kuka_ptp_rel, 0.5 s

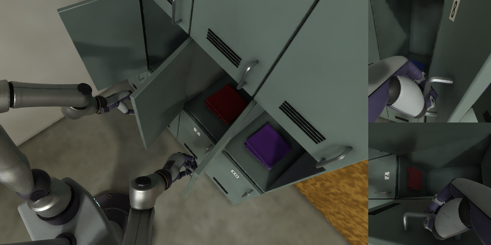R joints -31 19 134 -116 36 70, 495 -62 1001, 46 -45 -77, 70 71 0, 0, tips 18 51 134, 23 63 138, 5 56 135, -13 61 136. L joints 2 2 124 64 -2 -28, 473 238 998, 39 -59 -71, -83 -55 0, 0, tips 16 -49 134, 23 -57 136, 6 -58 137, -13 -60 133. Camera 325 -173 1931, 27 27 -92, 82 -58 6

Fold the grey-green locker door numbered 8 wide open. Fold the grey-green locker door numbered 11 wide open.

R: PTP_REL {A1 -14.68, A2 14.13, A3 -10.02, A4 11.69, A5 16.93, A6 0.56}
R: SET_thumb({thumb_x -1.1, thumb_y -9.2, thumb_z 6.1})
R: SET_index({index_x 0.4, index_y 9.3, index_z 5.9})
R: SET_ring({ring_x 0.8, ring_y -3.9, ring_z -0.9})
L: PTP_REL {A1 15.27, A2 1.07, A3 -8.65, A4 -9.96, A5 16.71, A6 -0.40}
L: SET_thumb({thumb_x -1.7, thumb_y 8.0, thumb_z 5.3})
L: SET_index({index_x 0.5, index_y -5.1, index_z 3.3})
L: SET_middle({middle_x 0.0, middle_y -2.4, middle_z 2.9})
L: SET_ring({ring_x -0.2, ring_y -2.4, ring_z 0.9})
